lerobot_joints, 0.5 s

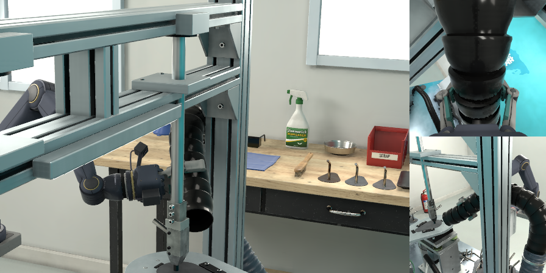R joints -7 36 -35 98 -45 -74 -5, 727 -34 1244, 89 45 10, 19 -56 81, 70. Camera 1202 -1294 1660, -34 91 -23, 94 35 2
{"j1.pos": -6.8, "j2.pos": 35.9, "j3.pos": -34.6, "j4.pos": 98.4, "j5.pos": -44.9, "j6.pos": -73.9, "j7.pos": -5.0, "grip.pos": 73}

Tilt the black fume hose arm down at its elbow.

{"j1.pos": -6.9, "j2.pos": 36.2, "j3.pos": -34.4, "j4.pos": 97.7, "j5.pos": -44.9, "j6.pos": -73.1, "j7.pos": -4.4, "grip.pos": 99}
